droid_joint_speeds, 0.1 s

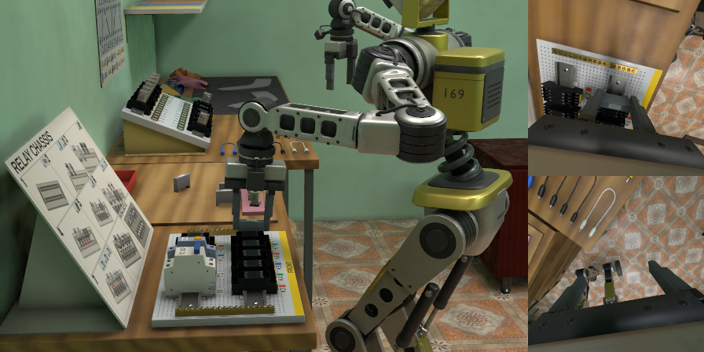R joints 82 56 -59 115 -84 113 -121, 384 -242 204, 0 0 -100, 0 -100 0, 110. L joints 107 135 -106 124 -104 90 -62, 158 523 56, 6 5 -100, -79 -60 -8, 47. Torso joints 359. Base. Camera -574 1546 515, 54 -79 -28, -83 -56 -1

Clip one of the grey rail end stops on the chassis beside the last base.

[0.00, 0.00, 0.00, 0.00, 0.00, 0.00, 0.00, 0.00, 0.00, -0.03, -0.06, -0.04, -0.02, -0.05, 0.00, 0.67, 0.000, 0.000, 0.000, 0.00]
